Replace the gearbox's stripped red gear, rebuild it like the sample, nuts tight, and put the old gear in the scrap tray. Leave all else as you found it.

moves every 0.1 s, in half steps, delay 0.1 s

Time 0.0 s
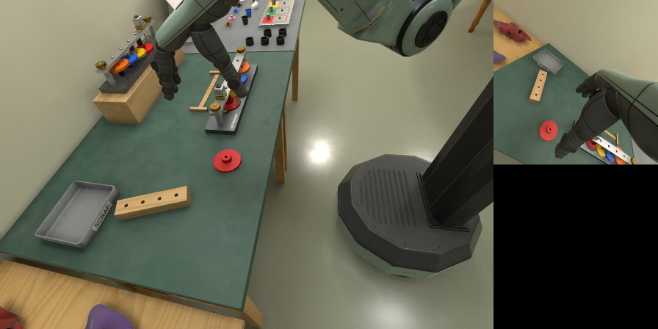C551 R470563346500600499402501521115t519487648i527625649m505626650r484626645e564557370

hold
Rm500498500
Ri497500500m500477498r500488501
Ri495500500m501448482r500451492
Ri493500499m502436455r502430465
Rm502453450r503440438
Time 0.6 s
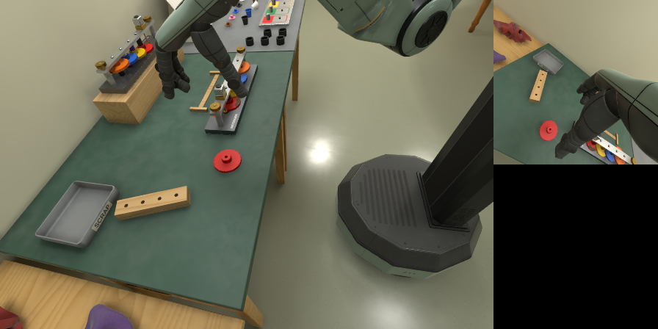C551 R470563346500600499402501521099t519487648i523624649m506585640r483592643e564557370

Rm502480464r504472445
hold
Rm500498492r500500491
Rt500501500i500503499m500500495
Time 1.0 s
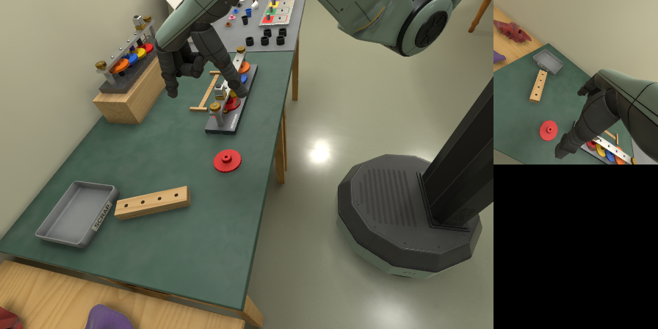C551 R470563346500600499402501521081t520487647i520621650m508553595r487548581e564557370

R499502504m500500496
R496506509t500504501i500501500
R495512518i499500500
R495516530t500504501
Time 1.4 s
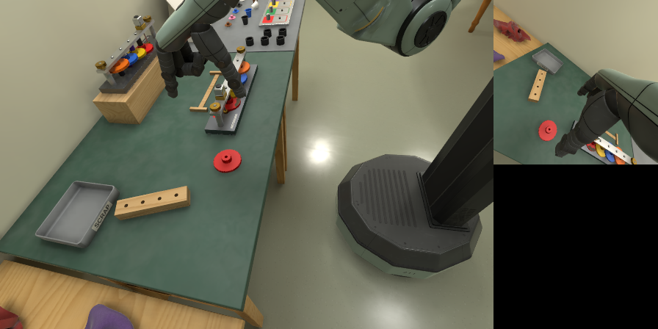C551 R470564347500600499402501521078t520489648i520621650m508552590r487548580e564557370

R494518539t500506500i500497500
R492518545i500496500
R492520545t499505500i500496500
R491522544t499505500i500495500
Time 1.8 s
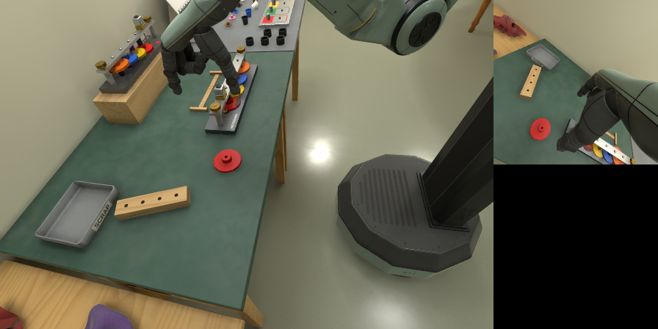C551 R468568356501600499402501521070t520496648i519617650m508552590r487548580e565559375

R491522544t500506500i500495500
R491522544t500506500i500495500
R491524547t500505500i500494500
R492524549t500506500i500495500
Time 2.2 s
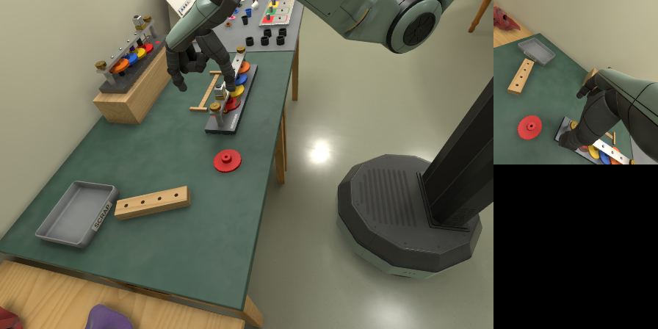C551 R466573366501600499402501521060t519503649i519611650m508552590r487548580e566561380

R493524548t500508500i500493500
R492524545t500505500
R493522541t500506500i500493500
R493520536i500495500
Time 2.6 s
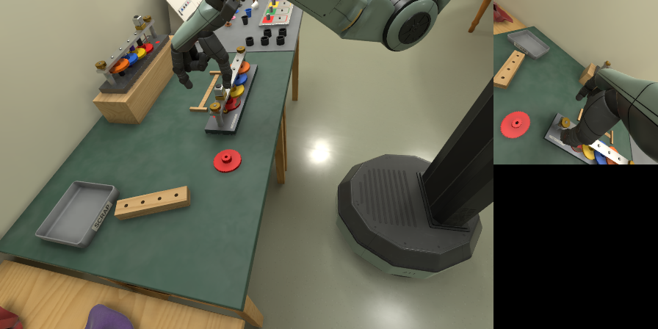C551 R464578376501600499402501521049t519510649i519603650m508552590r487548580e568563385

R495518530t500504500i500495500
R497514519t500504500i500495500
R500508512t500504500i500495500
Rt500504500i500496500
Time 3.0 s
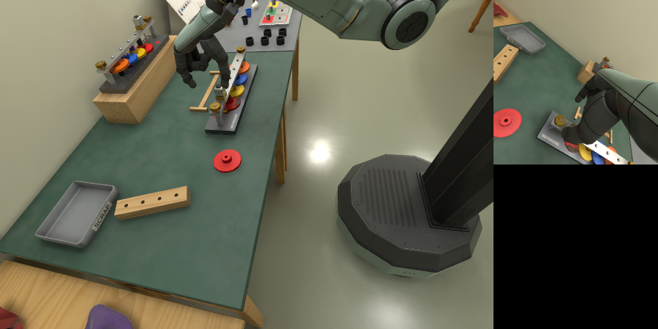C551 R463582382501600499402501521040t519515649i519596650m508552590r487548580e569564388

Rt500505500i500494500r500500499
Rt501519497i502481497m500500497r500500497
Rt500501500i500499500m500501500r500501500
R500502500m500500501r500500501
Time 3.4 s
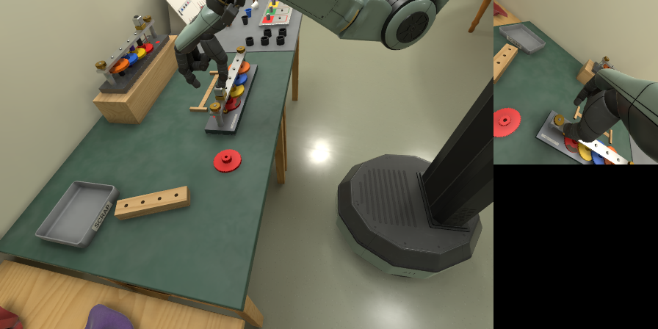C551 R463582382500600499402501521022t520527647i521583649m508552588r487548578e569564389

R499508497t500495501i499506501
R499516497t500498500i500502500
R499522497t500501500
R501528498t500501500i500499500
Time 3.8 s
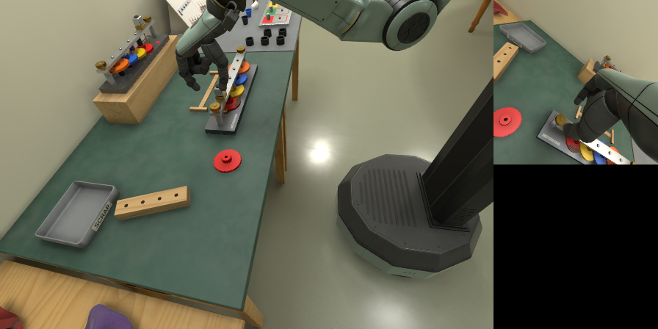C551 R463584382501600499402501521031t520522648i520590650m508552590r487548580e570564388

R501532498t500500501i499500500
R501532498t500503500i500497500
R499534497t500506499i500495499m500500499r500500499
R499532497t501519496i502482497m500500497r500500497
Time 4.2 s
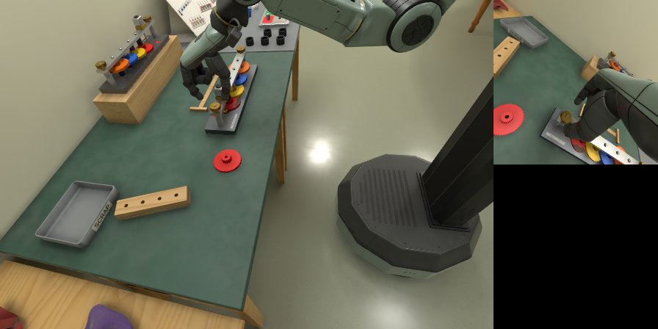C551 R463592381501600499402501521029t520523649i520589650m508552590r487548580e572566389

R499528497t500502500i500499500m500501500r499500500
R501522498t500501500i500499500m500500501r500500501
R501516498t500492502i499507502
R500508500t500496501
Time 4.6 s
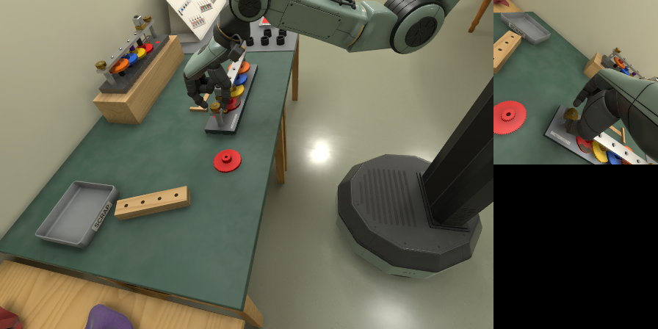C551 R463597381501600499402501521019t520530648i520583649m508553589r486548579e574567389

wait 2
Rt500501500i500499500
Rt500505500i500495500
Ri500494500
Rt499505500i500494500
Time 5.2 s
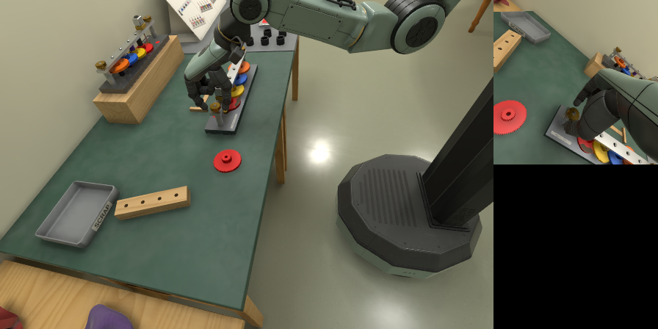C551 R463598381500600499402501521021t520528649i520585650m508552589r487548580e574567389

Rt500504500i501494500
Rt500504500i501494500
Rt500504500i501494500
Rt500501500i500497499
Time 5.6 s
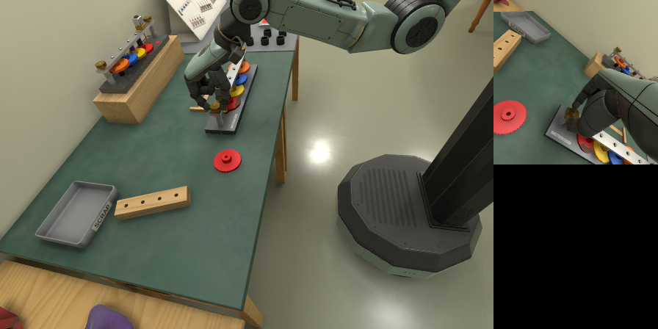C551 R463598381500600499402501521012t519534649i521577651m508552589r487548580e575567389

Rt500504499i500494498m500500499r500500499
Rt501508498i501491497m500500496r500500496
Rt501510497i502489497
Rt501510497i502489497m500500496r500500496
Rm500500496r500500497
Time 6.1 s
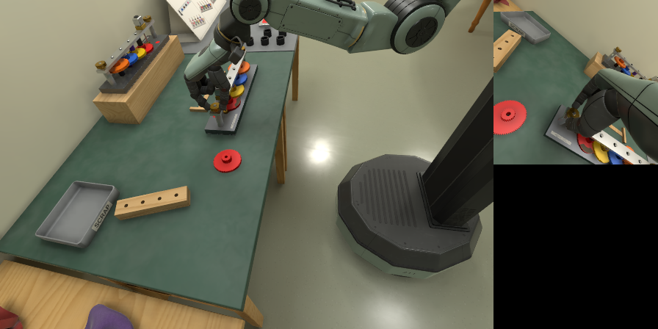C551 R463598381501600499402501521010t520535649i521576650m508552586r487548576e574567389

Rm500500496r500500497
Rm500500496r500500497
Rm500500496r500501497
hold
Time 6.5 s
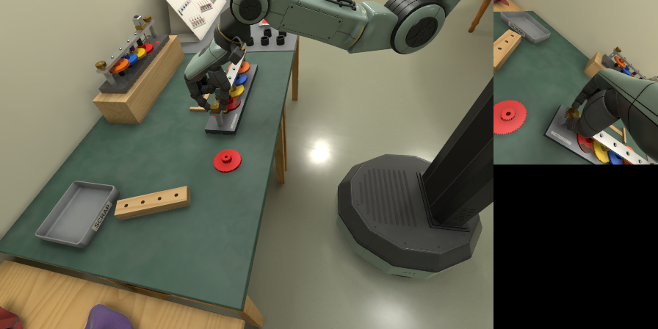C551 R463598381500600499402501521010t520535648i521576650m508553582r487548573e575567389

Rm500500497r500501497
hold
Rm500501497r500501498
hold
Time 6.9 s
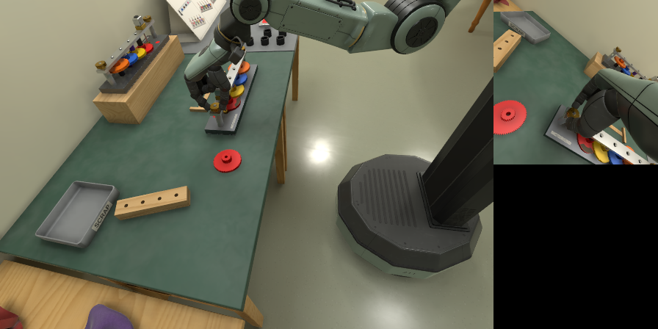C551 R463598381500600499402501521010t520535648i521576650m508553578r487550569e575567389

Rr499502499
hold
hold
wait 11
R501500498500496500500
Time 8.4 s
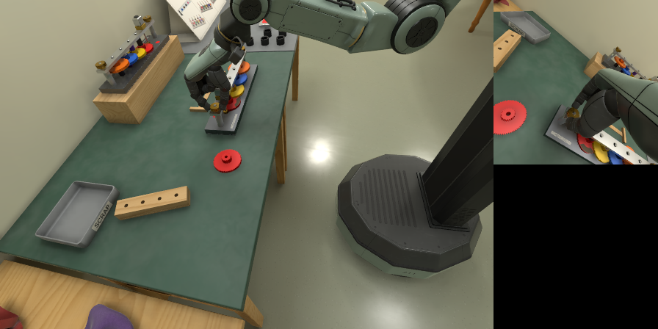C551 R463598381500600499402501521011t520535648i521576650m508554576r486552568e575567389

R501500498500486500500
R500498500500476500500
R500498500500470500500
R500500500500470500500
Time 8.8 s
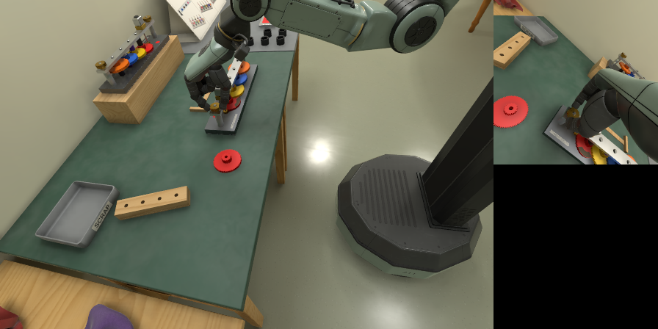C551 R463598381500600500400500508011t520535648i521576650m508554576r486552568e575567390

R500500500500470500500
R500498500500470500500
R500498500498470499500
R500500500498470499500
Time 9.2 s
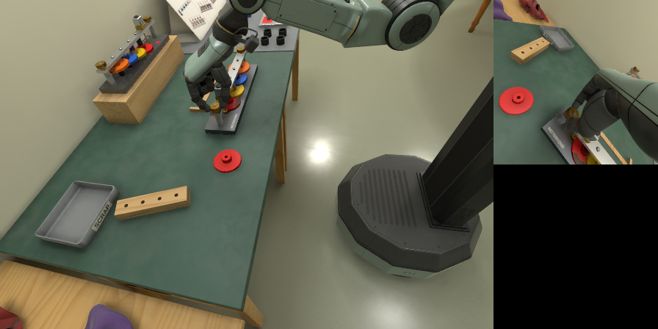C551 R463598381500600500401501484011t520535648i521576650m508554576r486552568e574567392

R500500500500470500500
R500498500500470500500
R500498500500470500500
R500500500498472499500
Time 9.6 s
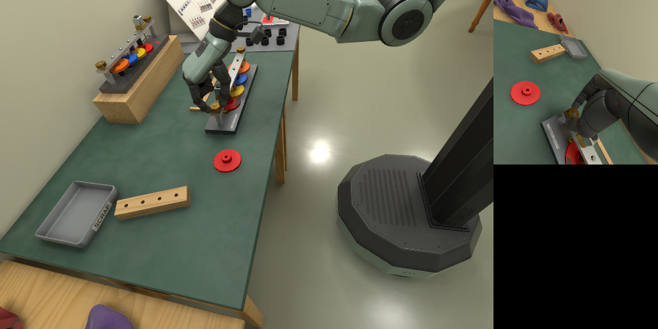C551 R463598381501600501408501462011t520535648i521575650m508554576r486552568e571566395

R500500500498472499500
R500498500500470500500
R500500500500470500500
R500500500500470500500
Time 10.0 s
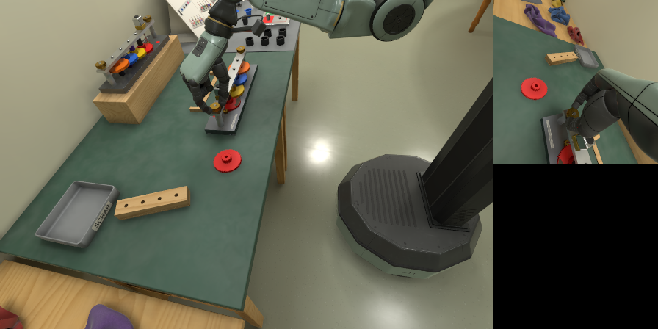C551 R463598381500600501419501442011t520534648i521575650m508554576r486552568e568563397

R500498500500470500500
R499500502498474499500
R499500502498484499500
hold
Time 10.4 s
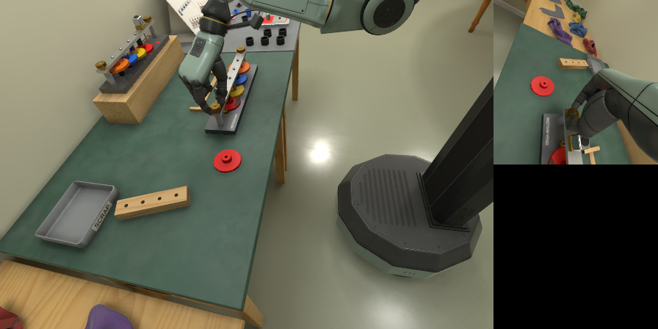C551 R463598381501600500433500426011t521534648i521575650m508554576r486552568e563560399

hold
R500498500500498500500
R500500500500484500500
R500500500500470500500t498511498
